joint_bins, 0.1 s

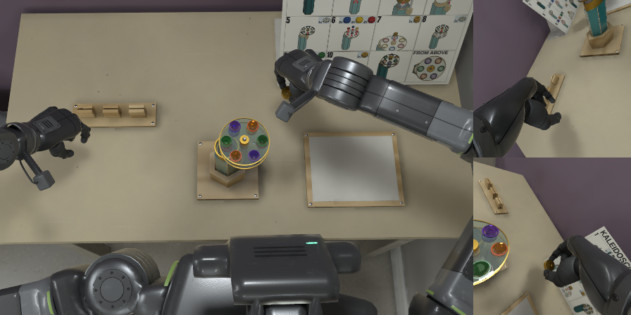R joints 109 22 -95 101 -100 57 -141, 482 54 192, 0 0 -100, 69 73 0, 10, tips 15 29 124, 15 63 125, 7 45 63, -10 42 56, -22 42 51. L joints 109 121 -97 126 100 -63 -24, 279 453 129, 0 1 -100, -90 44 1, 13, tips 15 -27 125, 15 -67 125, 7 -44 74, -10 -40 66, -21 -39 60. Torso joints 232. Base. Camera 39 51 1091, 30 7 -95, 25 -97 1

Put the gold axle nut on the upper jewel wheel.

133 127 131 131 129 134 138 0 128 128 128 128 128 128 128 128 128 128 128 128 128 128 128 128 128 128 128 128 128 128 34 128 128 128 128 128 128 128 128 128 128 128 128 128 128 128 128 128 128 128
